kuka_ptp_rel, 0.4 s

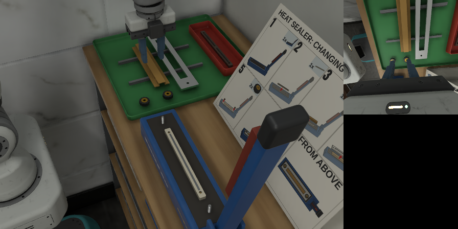R joints -8 7 113 -1 59 104, 482 60 122, 0 -1 -100, 100 -10 0, 33. Torso joints 380. Base. Camera 157 -687 717, 32 63 -70, 89 -46 -1

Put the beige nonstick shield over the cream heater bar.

PTP_REL {A1 -10.08, A2 5.55, A3 -7.30, A4 -0.02, A5 1.68, A6 9.85}
